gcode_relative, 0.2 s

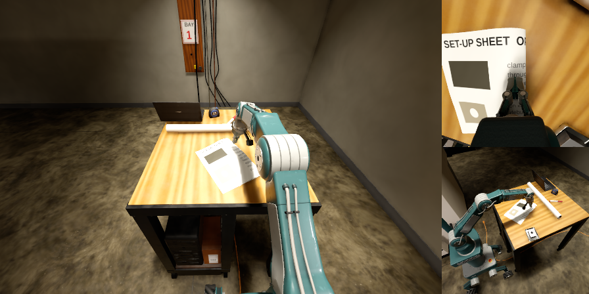R 704 68 68, 26 15 -95, 48 -88 -1, 0. Base. Head -1 39. Camera 28 153 579, 78 -2 -63, -2 -100 0

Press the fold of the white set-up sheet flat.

G91 G1 X30.1 Y16.4 Z-6.9 A1.8 B-3.6 C0.0 S0.0
